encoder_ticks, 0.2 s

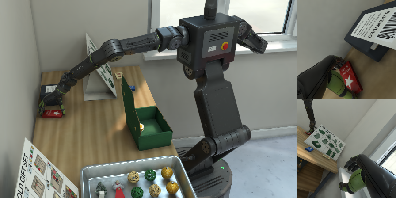R joints 5 56 -16 133 82 -37 -24, 373 -110 992, 29 49 -82, 41 71 57, 46, tips 15 16 125, 21 77 125, 4 77 125, -13 78 122, -27 80 109. L joints 19 90 -69 56 78 -21 47, 242 817 815, -15 9 -99, -53 -85 0, 95, tips 15 11 123, 21 -98 125, 4 -98 125, -12 -99 122, -28 -92 108. Torso joints 443. Base. Camera -1303 1140 1791, 74 -44 -51, -50 -87 2
2106,2688,1864,3566,2983,1627,1776,46,15,16,125,21,77,125,4,77,125,-13,78,122,-27,80,109,2266,3077,1263,2689,2940,1808,2580,95,15,11,123,21,-98,125,4,-98,125,-12,-99,122,-28,-92,108,443,0,0,2048

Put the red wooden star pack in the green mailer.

2107,2688,1863,3566,2982,1627,1777,46,15,16,125,22,77,125,4,78,126,-13,79,122,-28,80,109,2266,3075,1262,2687,2939,1810,2581,80,15,-13,128,21,-81,126,4,-90,125,-12,-96,122,-28,-90,109,442,0,0,2048
